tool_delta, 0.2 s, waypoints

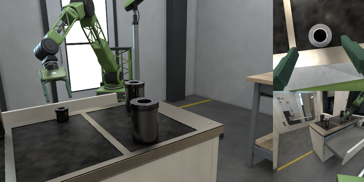R -363 259 957, 28 88 -38, -80 1 -59, 90. Base. Camera 613, -1 24 97, 100 3 0

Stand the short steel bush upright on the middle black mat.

R500501517500500500500 B500500500
